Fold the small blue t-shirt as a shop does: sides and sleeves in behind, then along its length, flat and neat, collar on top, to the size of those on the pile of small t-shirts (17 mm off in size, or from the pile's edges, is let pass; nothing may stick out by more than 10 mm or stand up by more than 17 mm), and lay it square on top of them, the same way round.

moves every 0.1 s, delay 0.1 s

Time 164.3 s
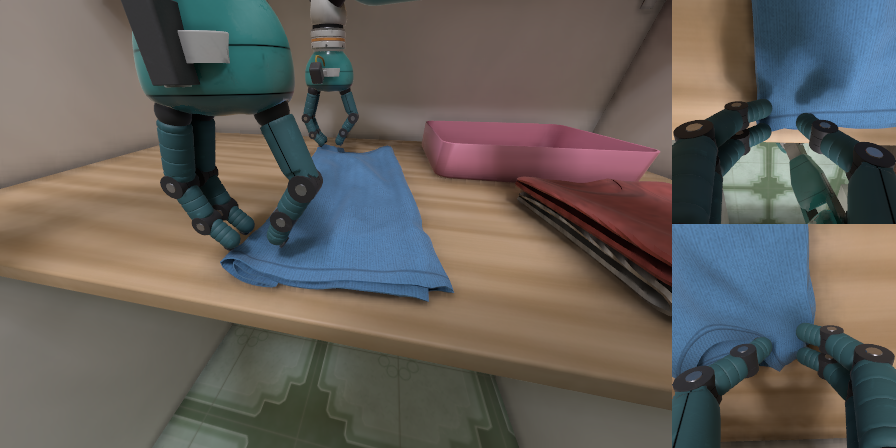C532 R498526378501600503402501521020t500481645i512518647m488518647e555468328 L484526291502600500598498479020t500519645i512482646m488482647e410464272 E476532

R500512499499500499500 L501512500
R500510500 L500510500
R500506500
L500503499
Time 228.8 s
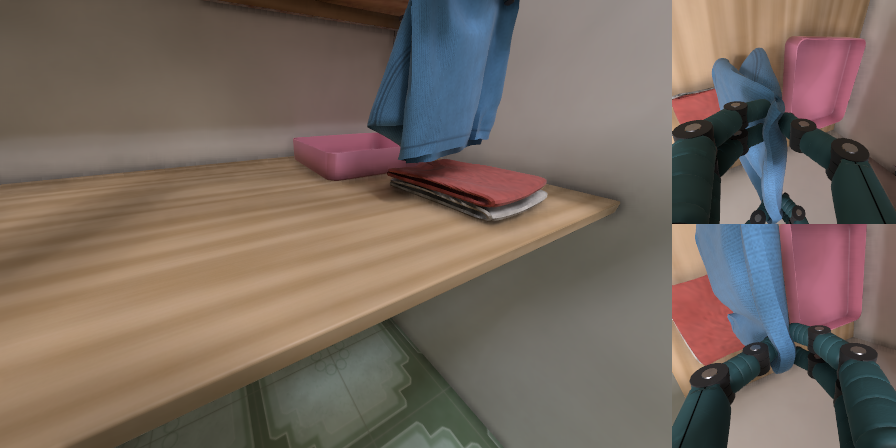C527 R556467349473587542470451582003t500490647i512510648m488511648e618453279 L526467335487586549462450578004t500502645i512482646m488481646e460426298 E502528

R480500477497505499500 L476499483497505499500
R481500477497505499500 L477499483497505499500
R481500478497504499500 L479500485496505499500
R482499479496505499500 L481500486496506499500
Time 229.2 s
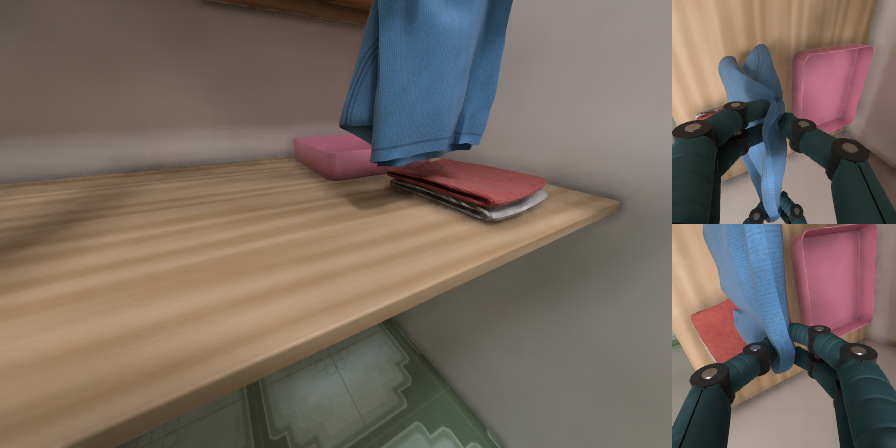C527 R547467338478589540476455586003t500490647i512510648m488511648e615451281 L514467327493589546468455583004t500502645i512482646m488481646e443425300 E502528

R483499480496506499500 L483500487496507500500
R484500480496506499500 L483501487496507500500
R484501480496505500500e491493506 L483502487496506500500
R485502480496505500500e492493505 L484502488496506500500
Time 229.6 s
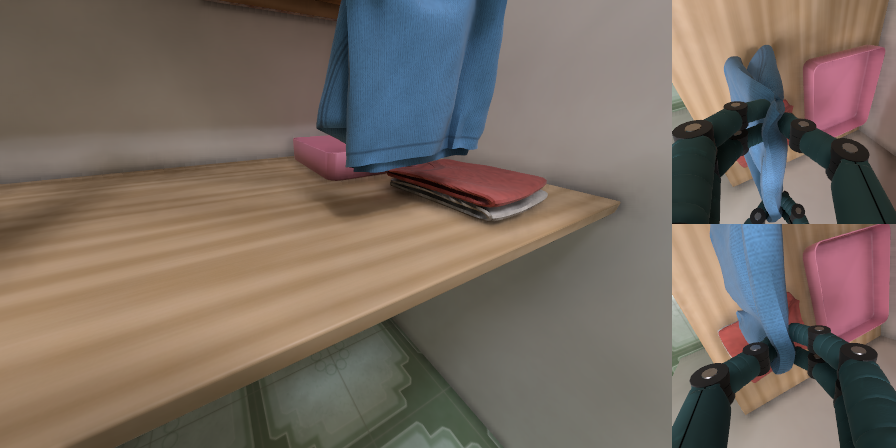C527 R540467330482591537482460590003t500490647i512510648m488511648e612449284 L507467322498591541475459588004t500502645i512482646m488481646e435426300 E502528

R485502480496506500500e491494506 L485502488496506499500
R486503480496506499500e491488504 L485503488496506499500
R487502481496505499500e493485502 L486502487496506500500
R488503482496505500500e492490503 L487503487496506500500
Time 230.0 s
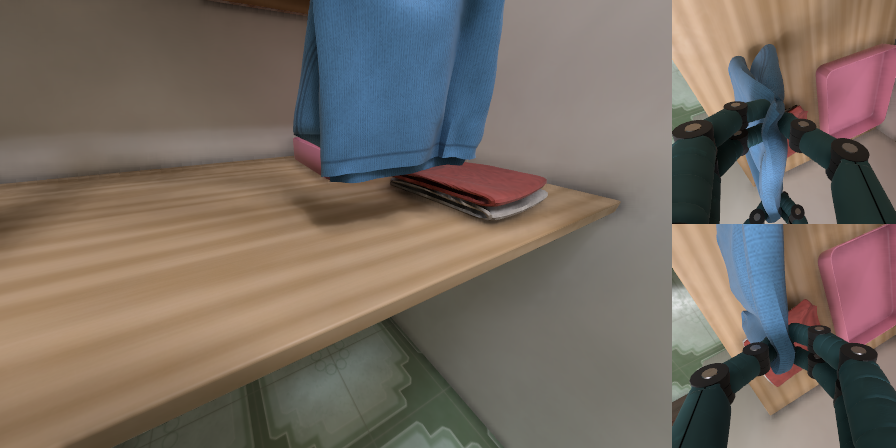C527 R534468321486593534489465593003t500490647i512510648m488511648e608445286 L501468316502593536483464592003t500502644i512482646m488481646e426427299 E502528

R489504483496505500500e491495506 L489504488496506500500
R489503484497505500500e490496504 L489503489497505500500
R488502485497504500500e490493504 L489503489497505500500
R489502485497504500500e490489502 L489503490497505499500
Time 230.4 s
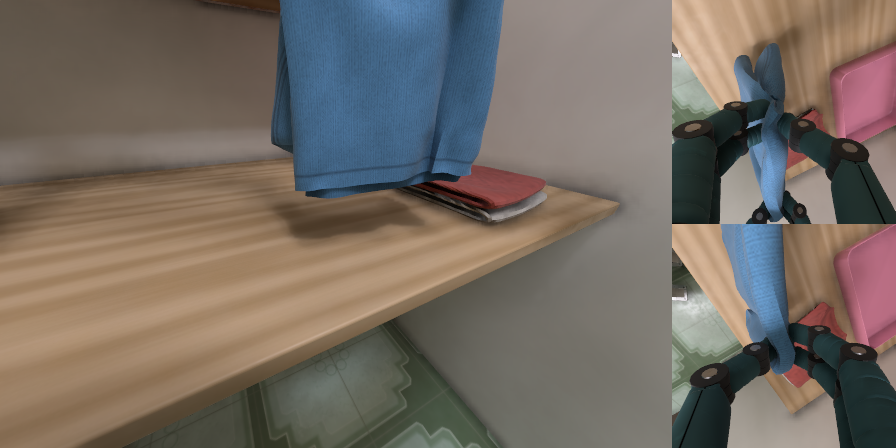C527 R528470313489595530496469595003t500490647i512510648m488510648e604442288 L495470311505595531491469595003t500502644i512482646m488481646e419429297 E502528

R489502485497504500500e492486500 L490503491497505499500
R490503485497504500500e491489501 L490503492497504500500
R492503486498504500500 L491502492497504500500
R494504487498503500500 L492503492497504500500
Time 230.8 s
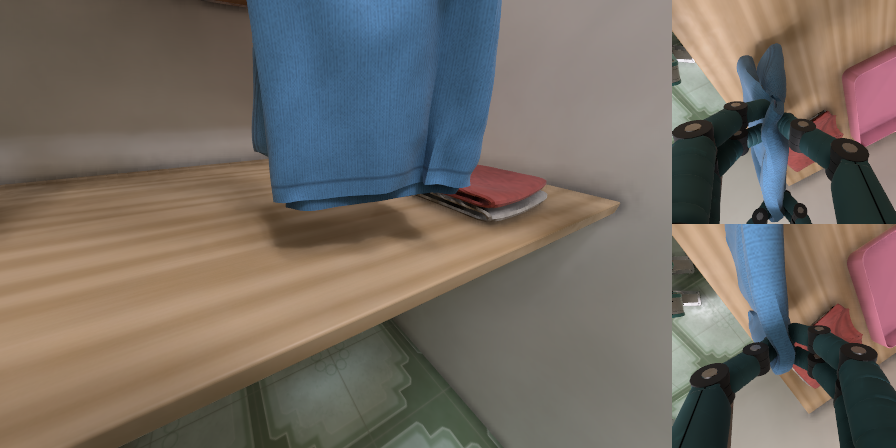C527 R524471307491596527502473596003t500490647i512510648m488510648e600437288 L491471307508596527498473596003t500501644i512482646m488481646e413431296 E502528

R495503489498503500500 L493502493498503500500
R497502493 L496501496
hold
hold
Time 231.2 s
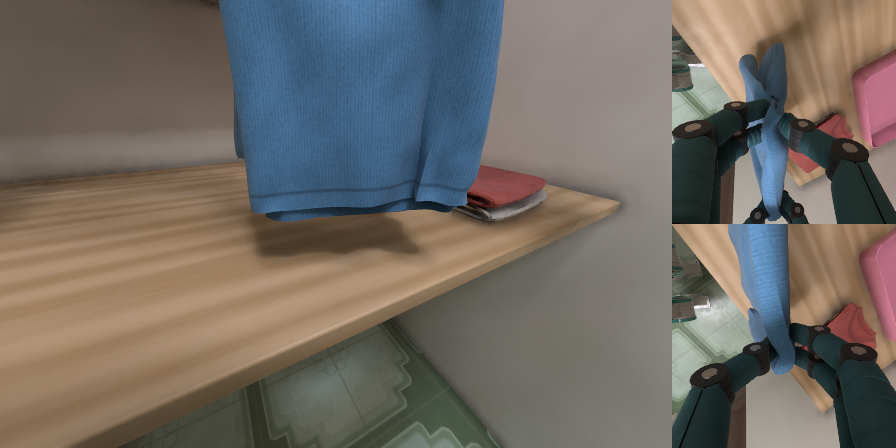C527 R521472302492597525506476597003t500490647i512510648m488510648e598436289 L488472304509597524502476597003t500501644i512482646m488481646e410432295 E502528

hold
hold
hold
hold
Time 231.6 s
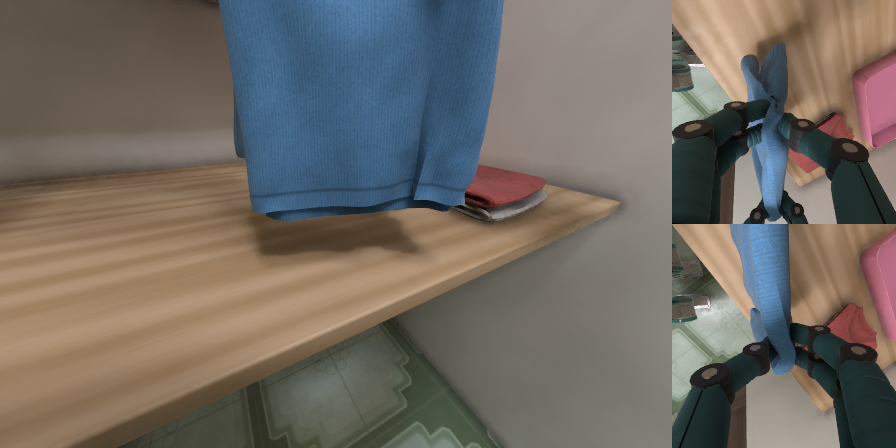C527 R521472302492597525506476597003t500490647i512510648m488510648e598436289 L488472304509597524502476597003t500501644i512482646m488481646e410432295 E502528

Rm500489495
hold
hold
hold
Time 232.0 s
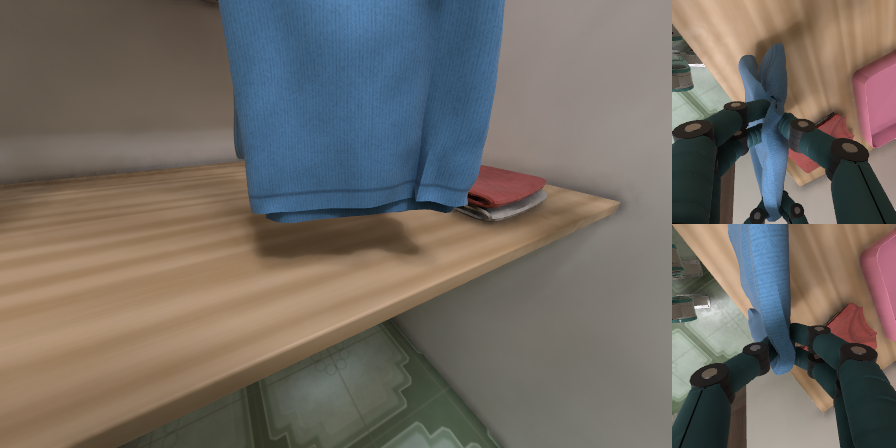C527 R521472302492597525506476597003t500490647i512510648m488510648e598436289 L488472304509597524502476597003t500501644i512482646m488481646e410432295 E502528

hold
hold
hold
hold
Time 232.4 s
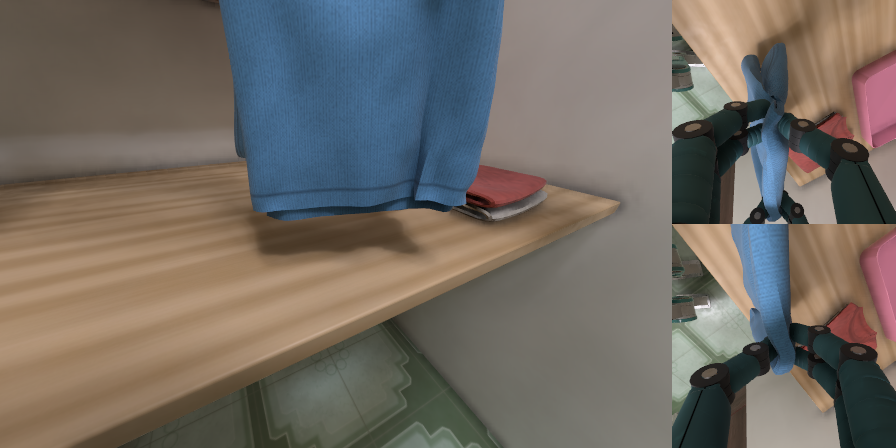C527 R521472302492597525506476597003t500490647i512510648m488510648e598436289 L488472304509597524502476597003t500501644i512482646m488481646e410432295 E502528

hold
hold
hold
hold
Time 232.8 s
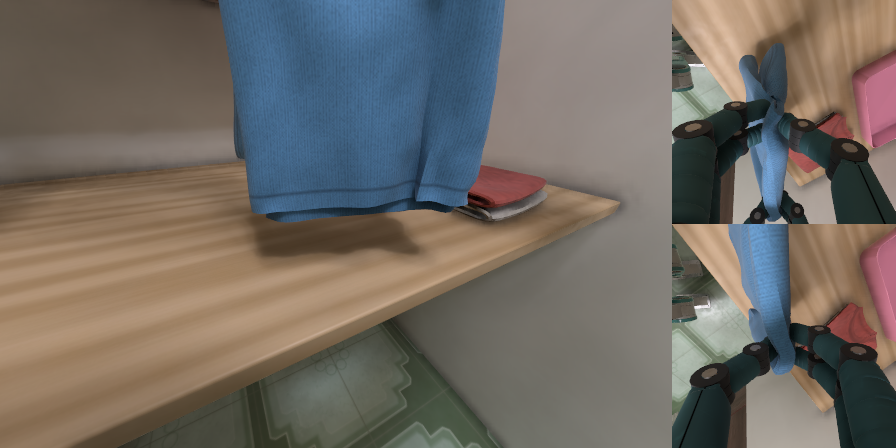C527 R521472302492597525506476597003t500490647i512510648m488510648e598436289 L488472304509597524502476597003t500501644i512482646m488481646e410432295 E502528

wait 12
B499499501
B496495507
B492490517
B487483527
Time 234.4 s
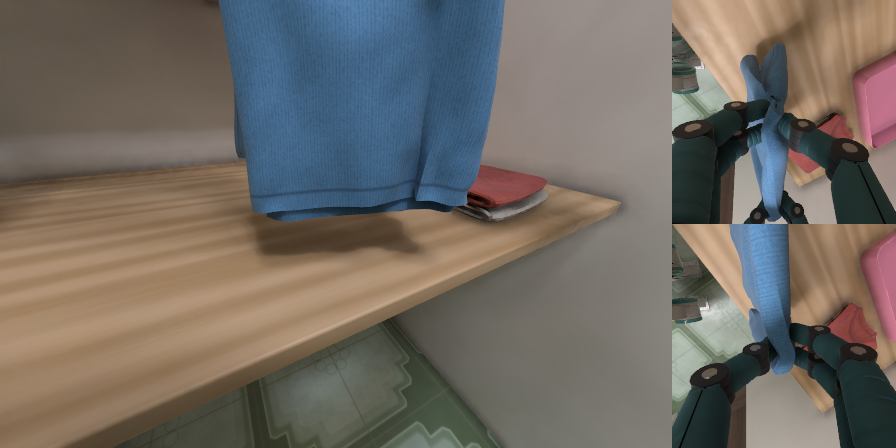C528 R521472302492597524506476597003t500490647i512510648m488510648e598436289 L488472304509597524501476597003t500501644i512482646m488481646e410432294 E502528

B483477535
B479472542
B476469548
B475466552
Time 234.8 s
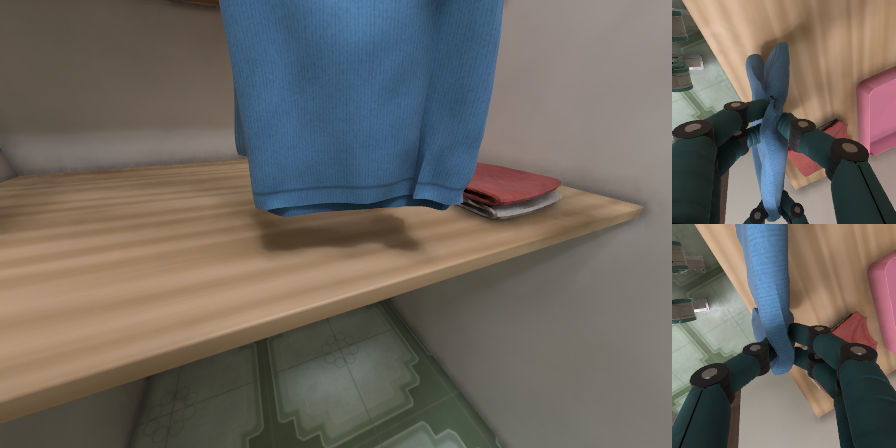C528 R520472299492597524504476597003t500490647i512510648m488510648e597436288 L486472301509597524500476597003t500501644i512482646m488481646e409432290 E502528

B474464555
B473463556
B474464555
B475466552
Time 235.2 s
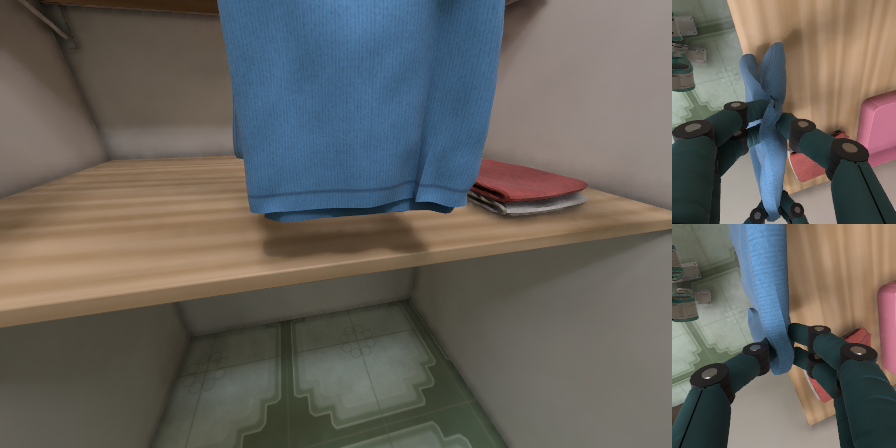C528 R521471296491597524503476597003t500490647i512510648m488510648e598435286 L488471297509597524499476597003t500501644i512482646m488481646e410431286 E502528

R499500501 B477470547
B480474541
B484478533
B488484525
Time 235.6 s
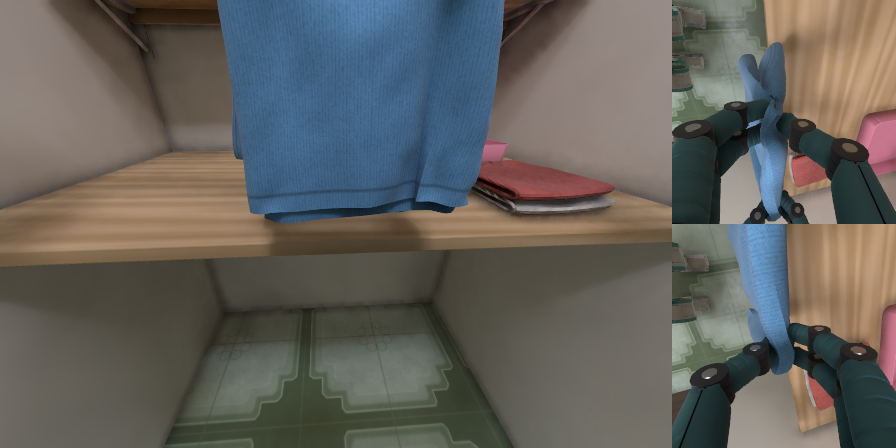C528 R521473304491597524504476597003t500490647i512510648m488510648e597437294 L487472305509597524500476597003t500501644i512482646m488481646e409432294 E502528

B492490516
hold
hold
hold
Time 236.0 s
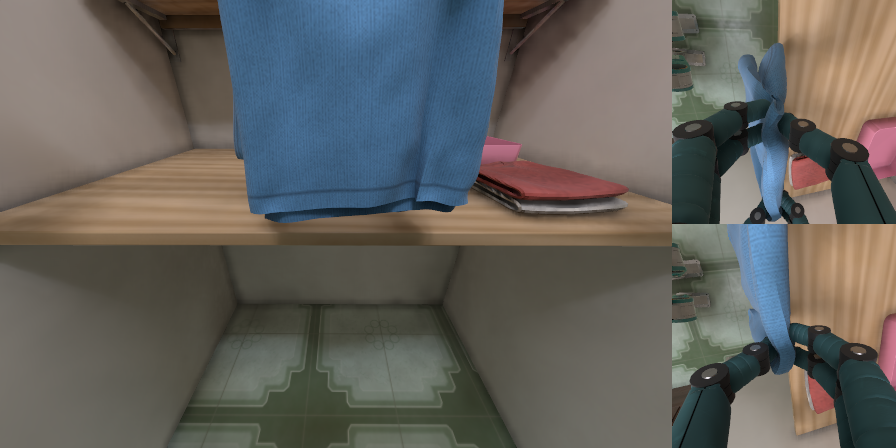C527 R521475303492597525505476597003t500490647i512510648m488510648e597439292 L488475305509597524501476597003t500501644i512482646m488481646e410435295 E502528

hold
hold
hold
hold
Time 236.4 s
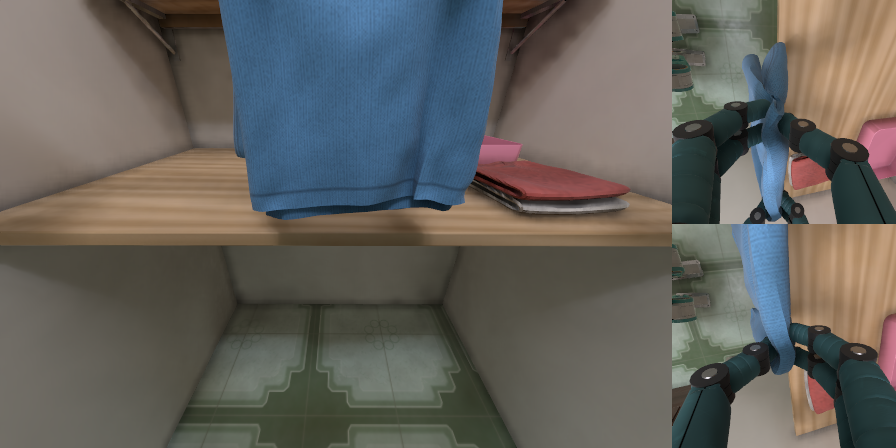C528 R521468299492597524506476597003t500490647i512510648m488510648e597432287 L487467300509597524501476597003t500501644i512482646m488481646e409427291 E502528

hold
hold
hold
hold
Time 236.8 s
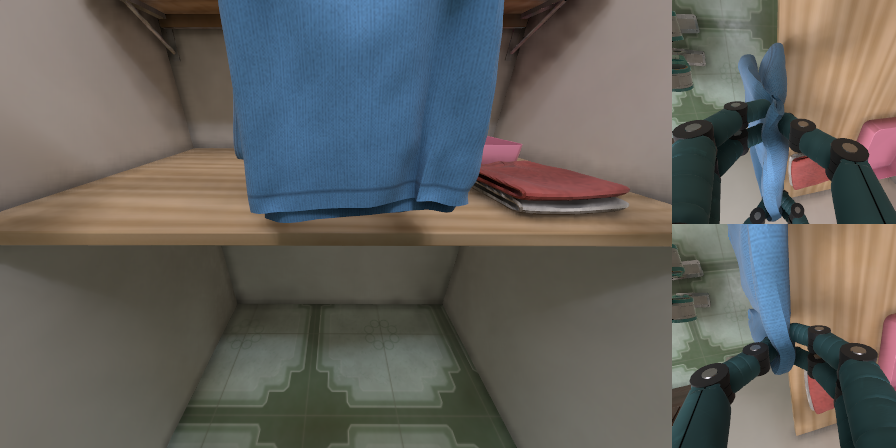C528 R520468299492597524506476597003t500490647i512510648m488510648e597432287 L487467300509597524501476597003t500501644i512482646m488481646e409427291 E502528

hold
hold
hold
hold
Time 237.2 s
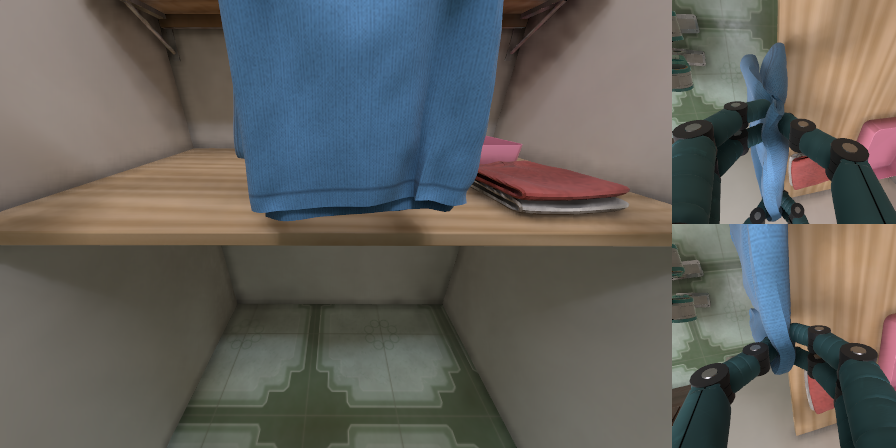C528 R520468299492597524506476597003t500490647i512510648m488510648e597432287 L487467300509597524501476597003t500501644i512482646m488481646e409427291 E502528

hold
hold
hold
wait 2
R499504498 L500504498
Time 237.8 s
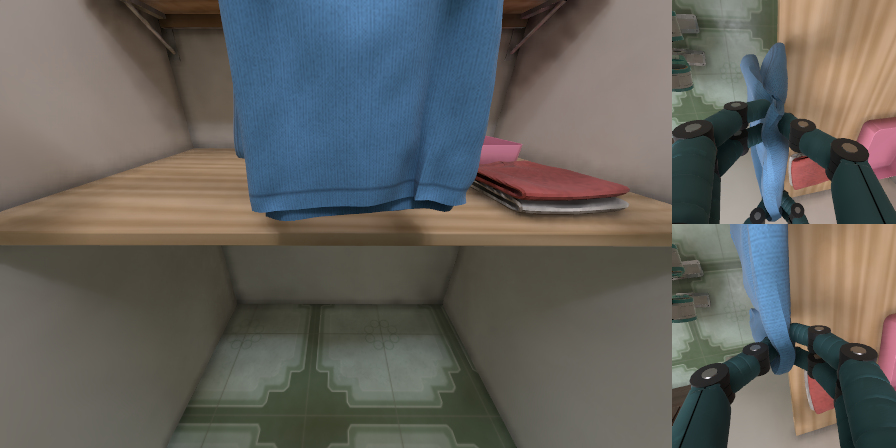C528 R520468299492597524506476597003t500490647i512510648m488510648e597432287 L487467300509597524501476597003t500501644i512482646m488481646e409427291 E502528

R499509495499499500500 L500508496499499500500
R500511495498499500500 L500510494498499500500
R501511496498499500500 L500511493
R500513496 L499513493498499500500
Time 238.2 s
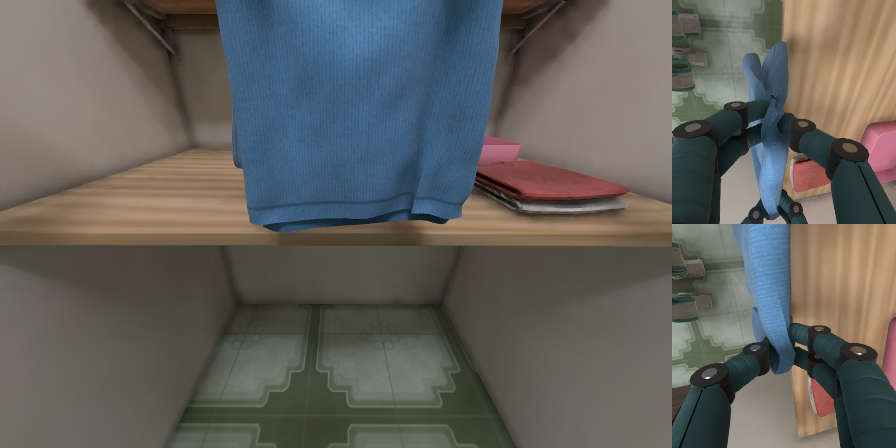C528 R520471297492597523505477597003t500490647i512510648m488510648e597433287 L487470299509597523500477597003t500501644i512482646m488481646e409429291 E502528

R500514495498499500500 L499514494
R500515496498498500500 L500515495498499500500
R500517498498498500500 L500517496498499500500
R499519499498499500500 L500519498498500500500
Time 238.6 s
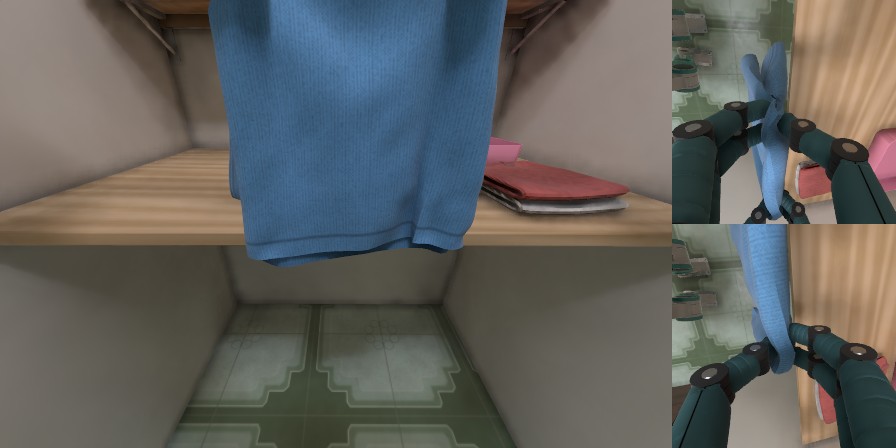C528 R520478295491598520503480598003t500490647i512510648m488510648e598438288 L487477296509598520499480598003t500501644i512482646m488481646e409432292 E502528

R499520499498499500500 L499520499497500500500
R500523499497500500500 L499523500497500500500
R500527499497500500500 L500527500497500500500
R500529499497499500500 L500530500497500500500
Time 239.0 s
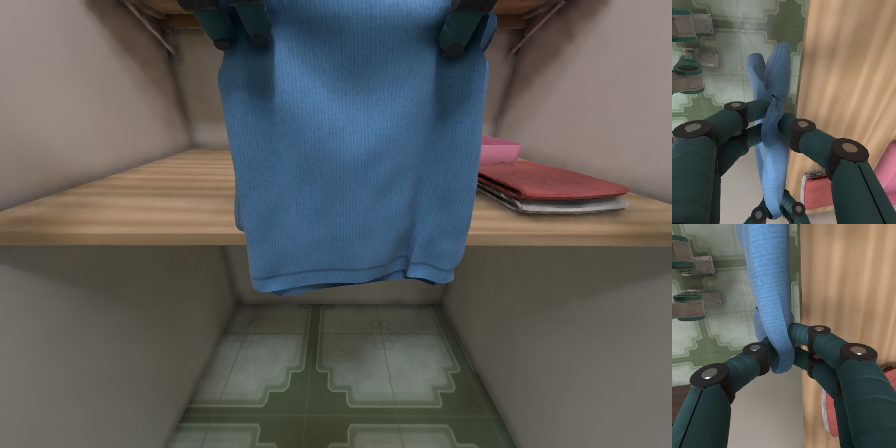C528 R520486295491598517502483599003t500490647i512510648m488510648e599442289 L487485295508598517499483599003t500501644i512482646m488481646e408436293 E502528

R499530499497499500500 L500531500497500500500
R499531500497500500500 L500531500497500500500e499516503
R499531501497500501500 L501531501497501500500e499516503
R499530500497500500500 L499530501497501500500e498517502
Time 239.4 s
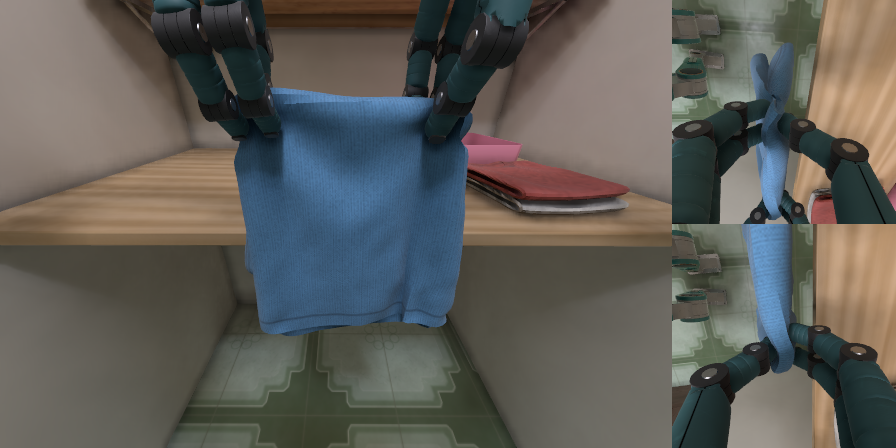C528 R520499294491599512501488599003t500490647i512510648m488510648e599450290 L487499295508599512499488599003t500501644i512482646m488481646e408444295 E502528

R499530500497500500500 L498529501497500500500
R499527501497499500500 L498526501497500499500
R500524503496499500500 L499524503497500499500
R500523507496500500500 L500524507496500500500
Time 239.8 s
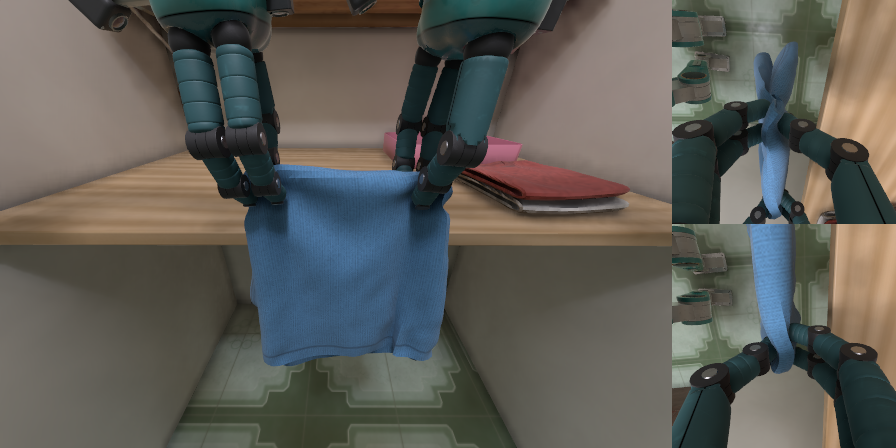C528 R519512295491599507501493600003t500490647i512510648m488510648e599458291 L486511295509599507500493600003t500501644i512482646m488481646e407452296 E502528

R500523510497500500500e500511500 L500523511496500500500
R499520513497500501500 L500519514497500500500
R499515515497500500500 L499515515497501500500
R500509515498500500500 L499509515
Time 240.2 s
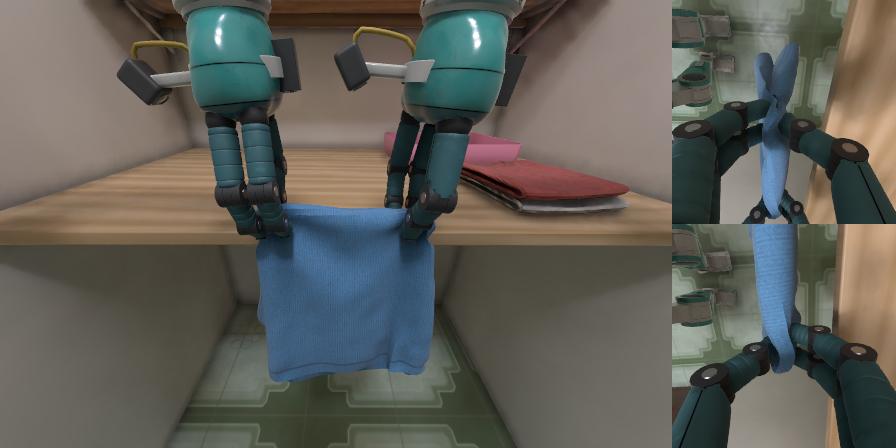C528 R519522299491600502501498600003t500490647i512510648m488510648e599464291 L486521300509600502500498600003t500501644i512482646m488481646e407458296 E502528

R500505515499500500500 L500504514499500500500
R500503515499500500500 L500503514499500500500
R500502515498499500500 L500503514499500500500
R501501516 L500502515499500500500
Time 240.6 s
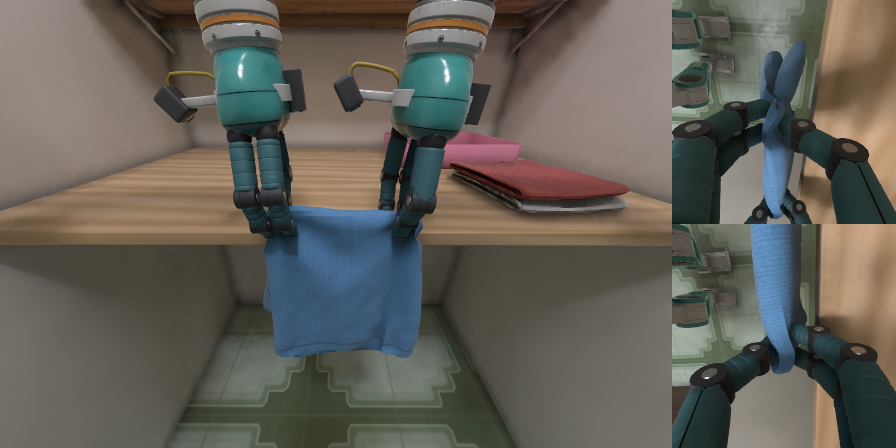C528 R519525305491600499501501600003t500490647i512510648m488510647e597466291 L486524306509600499501501600003t500501644i512482646m488481646e407460297 E502528

R501501516499500500500 L500500516499500500500
R500501516 L500500516498500500500
R499500516499500500500 L500500516
R499500515 L500501516499500500500
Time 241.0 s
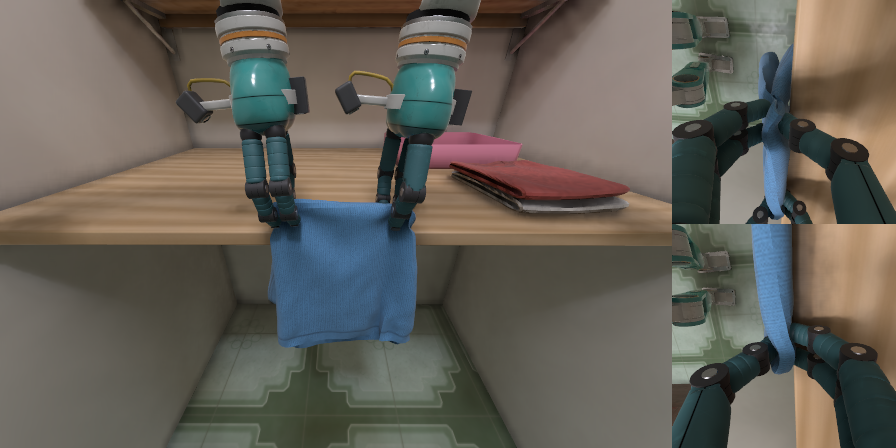C528 R519526312491600497500503600003t500490647i512510648m488510647e596466292 L486525313508600496501504600003t500501644i512482646m488481646e409461297 E502528

R499500515499500500500 L500500516499500500500e504497502
R500501516 L500500515
R501501516499500500500 L500500515
R501500516 L500500515499500500500
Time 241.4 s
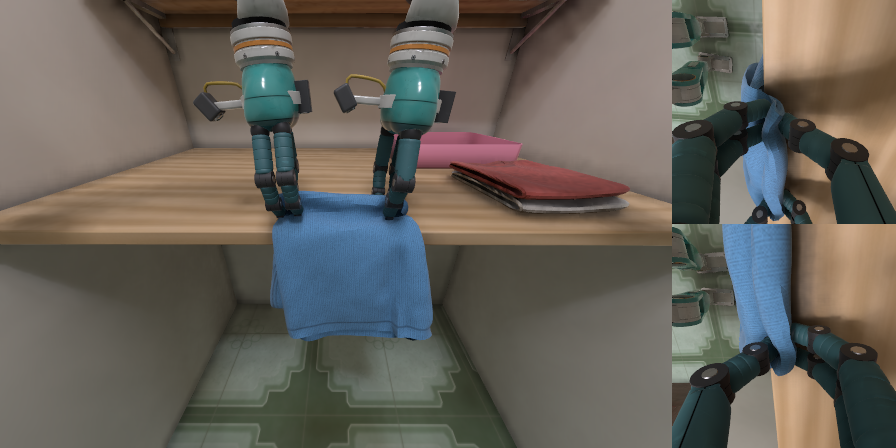C528 R519526319491599495500505600003t500490647i512510648m488510648e593466294 L486525320509599495501505600003t500501644i512482646m488481646e411460298 E502528

R500500515 L501500515
R500501515 L501501515
R500501515499500500500e493497503 L500501514500500500500
R500501515 L500501514499500500500
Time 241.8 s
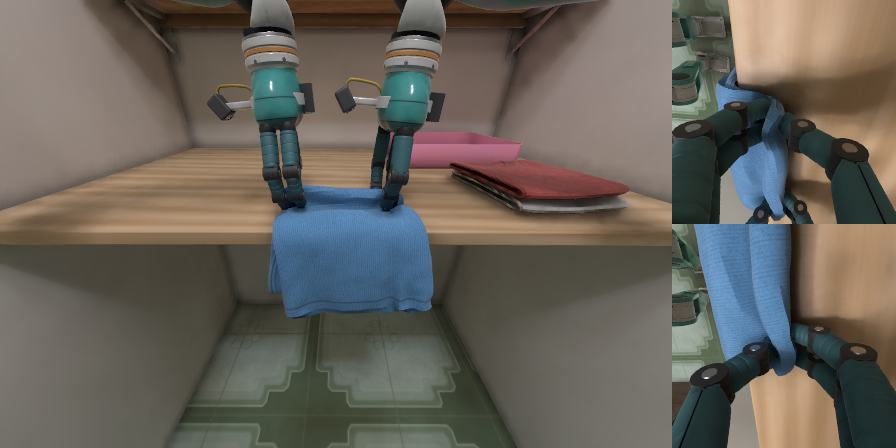C528 R519526326491599494500506600003t500490647i512510648m488510647e590467295 L486525326509599493501507600003t500501644i512482646m488481646e414461299 E502528

R500501515 L500501514
R501501514 L500501515
R500500513500500500500 L500501514500500500500
R500501513499500500500 L499501513
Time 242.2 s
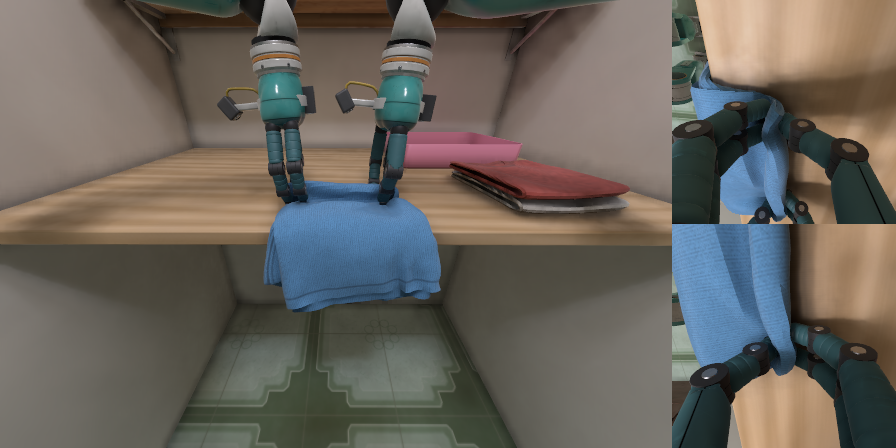C528 R519526333491599492500508600003t500490647i512510648m488510647e586466296 L486525333509599492501508600003t500501644i512482646m488481646e417462301 E502528

R500501513 L499501513499500500500
R500500512 L499501513
R501500511 L500501511
R501500511500500500500 L500501510
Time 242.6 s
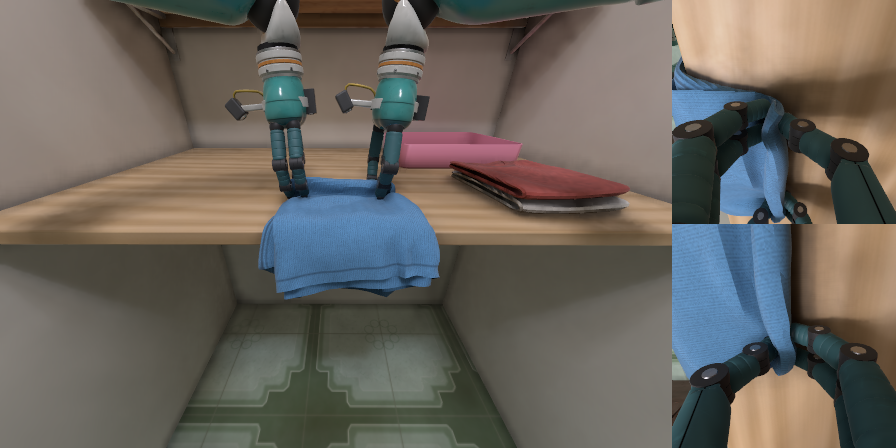C528 R519526338491599491500509600003t500490647i512510648m488510647e583466297 L486526339509599491501509600003t500501644i512482646m488481646e420463301 E502528

R500500511 L500500511
R500501510 L500500511500500500500
R501501510500500500500 L500501510
R500500510 L499500509
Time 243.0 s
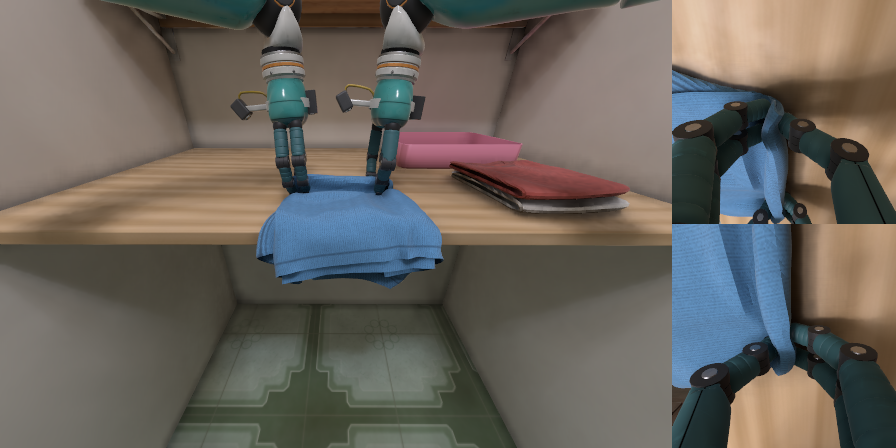C528 R520526342491599491500509600003t500490647i512510648m488510647e580467298 L486526343509599491501509600003t500501644i512482646m488481646e423463302 E502528

R499500510 L499499509500500500500
R499500510500499500500 L500500509
R500500509 L500501509
R500500509500500500500 L499500509500500500500
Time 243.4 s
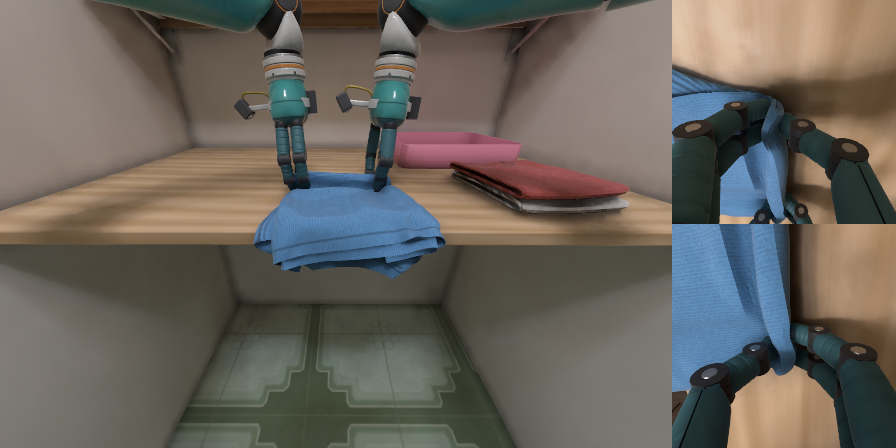C528 R519526346491599491500510600003t500490647i512510648m488510647e577467299 L486526346509599490501510600003t500501644i512482646m488481646e425463303 E502528

R500501509 L499499508
R500501507 L500500507
R499501505500500500500 L501501506
R500500504 L501500504
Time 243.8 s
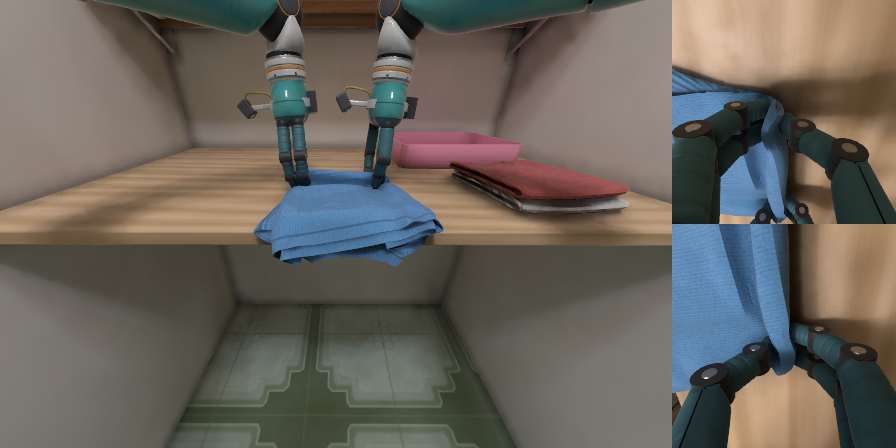C528 R519526350491599490500510600003t500490647i512510648m488510647e574467299 L485526350509599490501510600003t500501644i512482646m488481646e428463303 E502528

hold
R500500500
hold
L500501500499500500500
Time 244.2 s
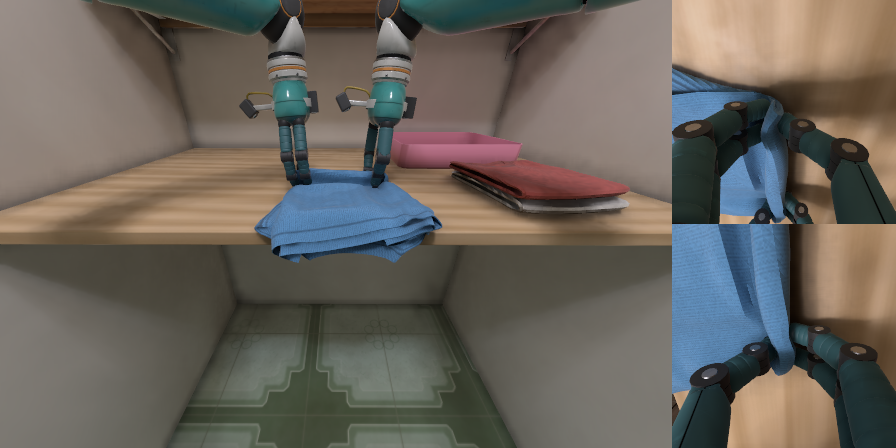C528 R519526351491599490500510600003t500490647i512510648m488510647e573466300 L486526351509599490501510600003t500501644i512482646m488481646e429463303 E502528

hold
R500501500499500500500
Rt500513494
Rt500506496i500497497m500497497 Lt500502499i500503499m500502499
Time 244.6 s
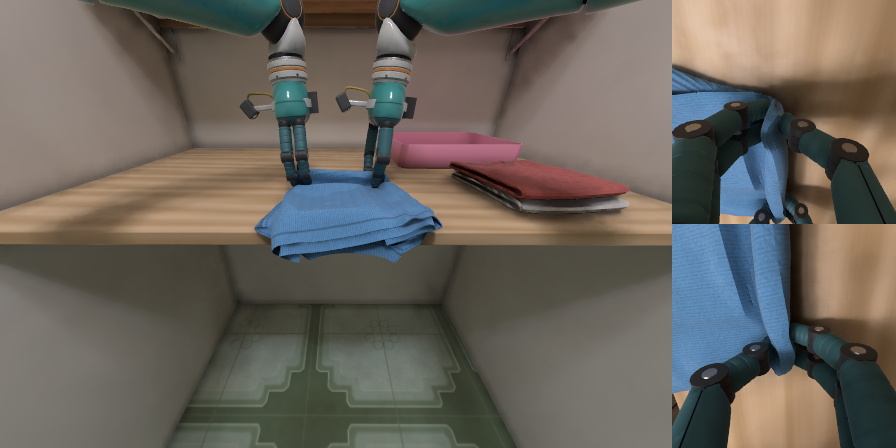C528 R519526351491599490500510599003t500490647i512510648m488510647e573467300 L486526351509599489501511599003t500501644i512482646m488481646e429463303 E502528

R499500501t500491498i500510499m500510499 L500499500t500517501i500495500m500495500
Rt500481499i500518499m500518499 Lt500525501i500490500m500491500
Rt500479500i500519500m500519500 Lt500525501i500489501m500490501
Rt500485500i500513500m500513500
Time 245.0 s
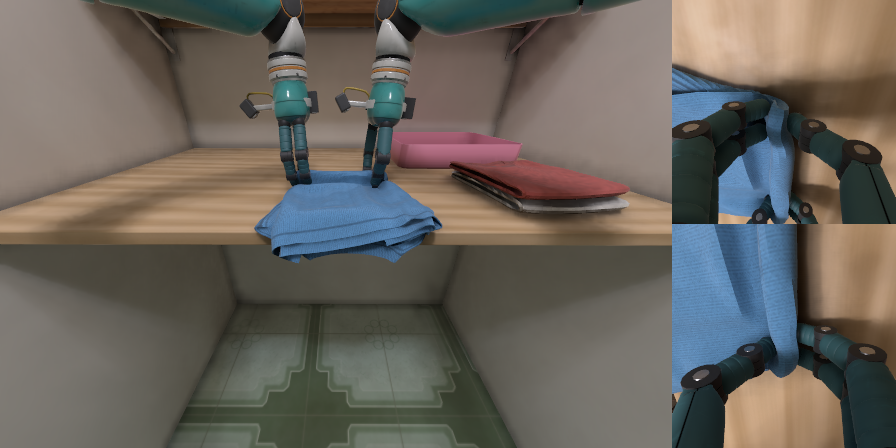C528 R519526351491599489500511599025t500479645i512520647m488520646e572467300 L486526351509599489501511599026t500519645i512476646m488476646e429463303 E502528

Rt500494500i500506500m500506500 Li500496500
Rt500499500 Lm500499500
hold
L500500501
R500499501 L500499501
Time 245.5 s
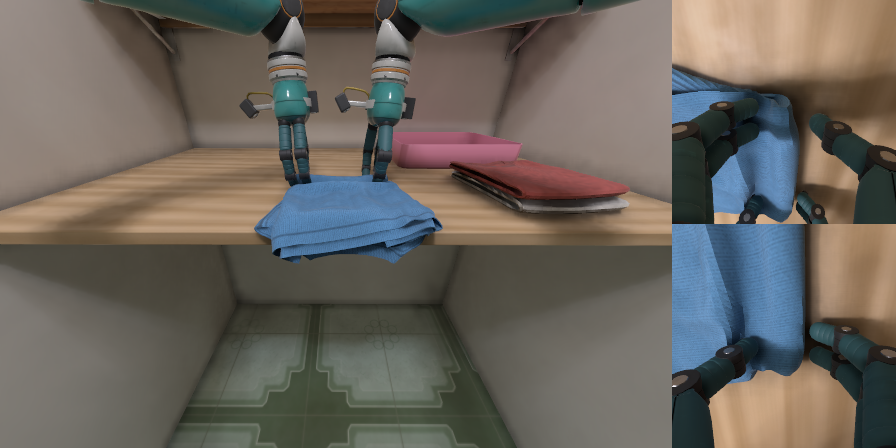C528 R519526351491599489500511599043t500469645i512529647m488529647e572467300 L486526351509599489501511599042t500530645i512471646m488471646e429463303 E502528

R501499502 L500498501
R500498502 L500498502
R500496501 L501497502
R500494501 L501495501
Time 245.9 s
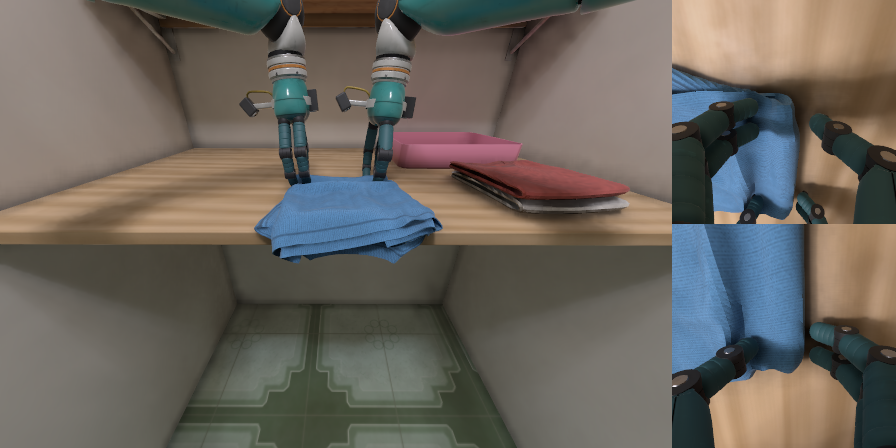C528 R519526351491599489500511599043t500469645i512529647m488529647e571466300 L485525352509599489501511599043t500530645i512471646m488471646e430463303 E502528

R500490502 L500491502
R500487503 L500487503
R500485503 L500485502
R501485502 L500484502
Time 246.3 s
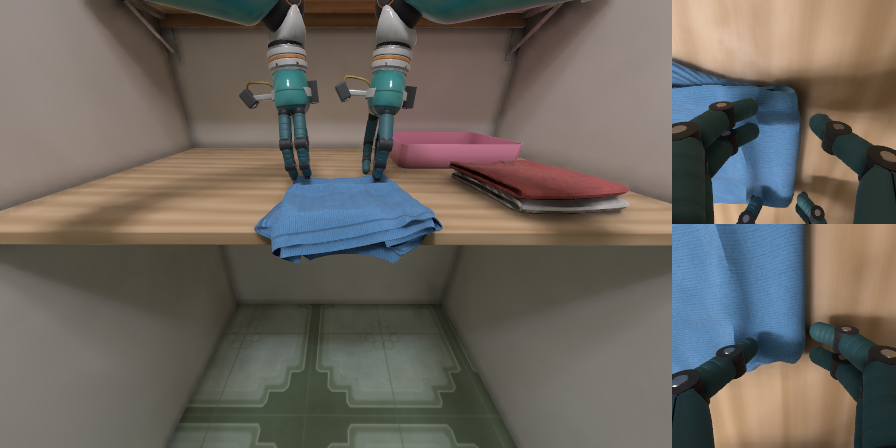C528 R519522352491599490500510599043t500469646i512529647m488529647e571464300 L486521353509599489501511599043t500530645i512471646m488471646e430461304 E502528

R500485500502500500500e505488499 L500485501502500500500
R500488496505500499500 L501487497505500500500
R502489487508501499500 L503489488508499500500
R504491478510501499500 L505490479510499499500
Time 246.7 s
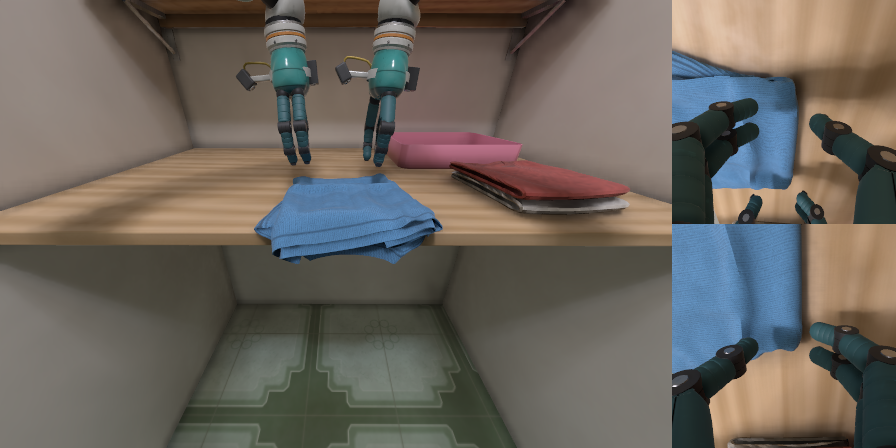C528 R519516352491599493500507600043t500469646i512529647m488529647e573460300 L486515352509599493501507600043t500530645i512471646m488471646e429458303 E502528

R505491469512501499500 L505491470512499499500
R506492463512501499500 L504493463512499499500
R505493461511501499500 L505494460511499499500
R504495462511500499500 L506495461511499499500
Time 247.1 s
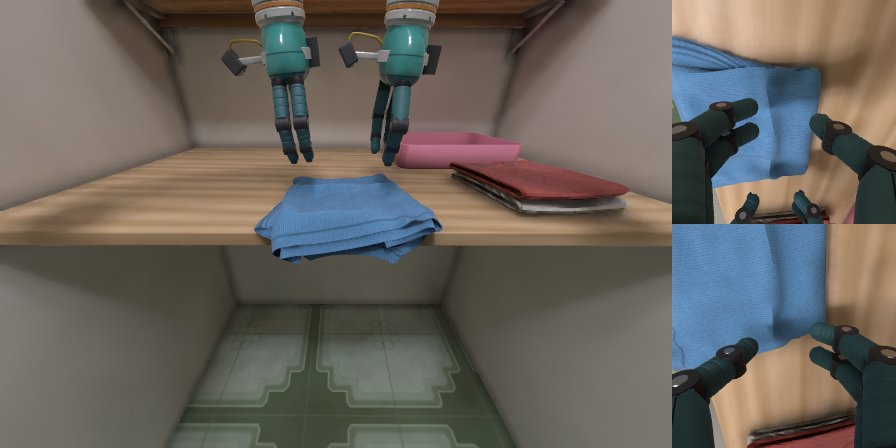C528 R521512340493599511501489599043t500469646i512529647m488529647e589458295 L488511341510599511499489599043t500530645i512471646m488471646e416454300 E502528

R504498466510500499500 L506497467511499499500
R503500470509500499500e514494492 L505499473510499500500e495493498
R503501475508500499500 L504502476509499500500e499495499
R504501478508500499500 L503504476509499499500e499499499
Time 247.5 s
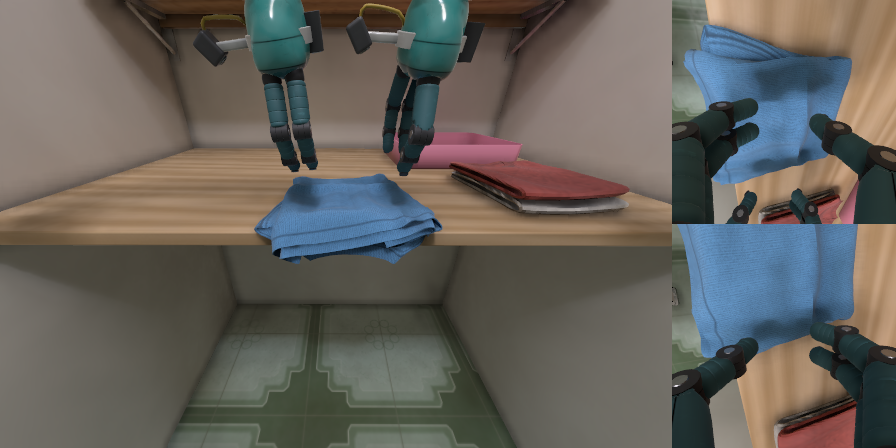C528 R523511326495596527502473596043t500469646i512529647m488529647e598455291 L490510327510596528497473596043t500530645i512471646m488471646e411451298 E502528

R504503479508500498500 L503506478509499499500
R504503481507500498500 L503506480508499499500
R503505482506500499500 L503508481508499499500
R503504484507501499500 L504507482508499499500
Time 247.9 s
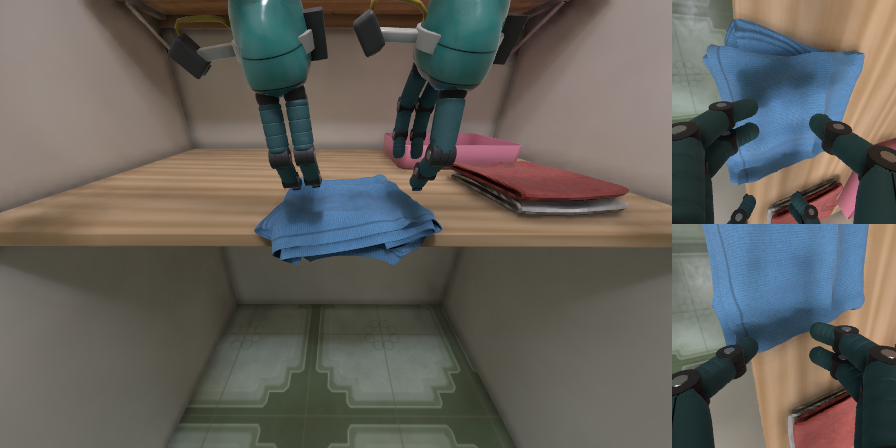C528 R525512317497592539501461592043t500469646i512529647m488529647e601455289 L492512317511591541495460591043t500530645i512471646m488471646e411452298 E502528

R503505486507501498500 L504508484507499500500
R502506487506500499500 L504508486507499500500
R502506489505500499500 L503509488507499500500
R503506490505500499500 L502508489506499499500
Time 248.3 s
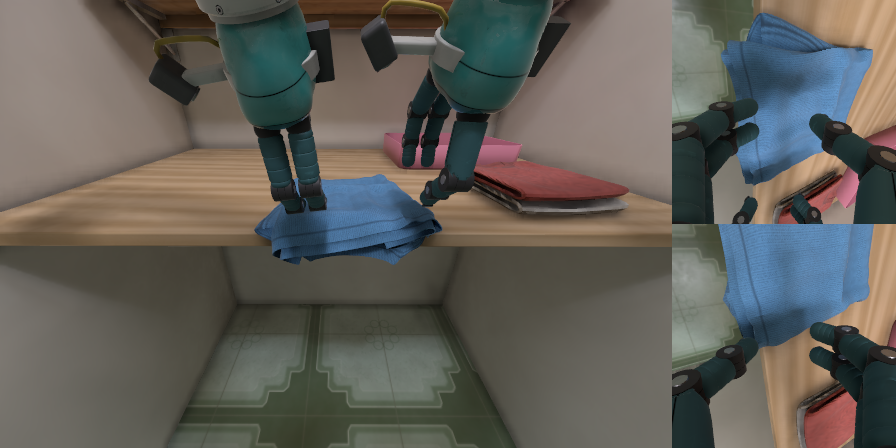C528 R526514310498588548501452588043t500469646i512529647m488529647e601457289 L493515310511585551494449586043t500530645i512471646m488471646e416456300 E502528

R502506492505500499500 L501508490505499499500e510506503
R502505493504500499500 L501507491504500500500
R501503496 L500504495503500500500
hold
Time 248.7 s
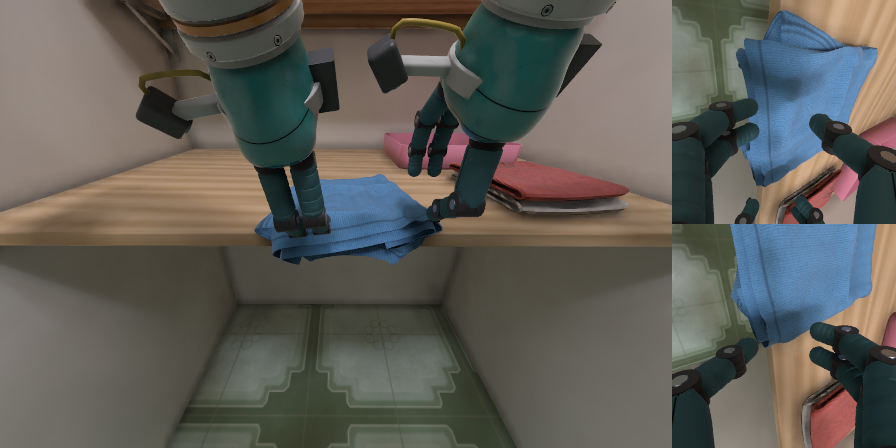C528 R527516307499584554500446584043t500469646i512529647m488529647e600460290 L494519306511581558492443581043t500530645i512471646m488471646e420459301 E502528

hold
hold
hold
R499503501
R498507502
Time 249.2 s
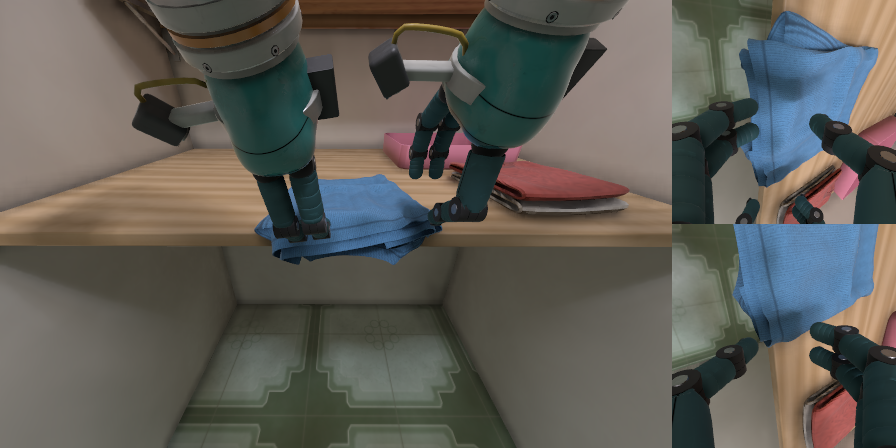C528 R527517307500584554500446584043t500469646i512529647m488529647e600460290 L494519306512580559492442581043t500530645i512471646m488471646e420460301 E502528

R499510503
R499511504
R499512504
R500514502
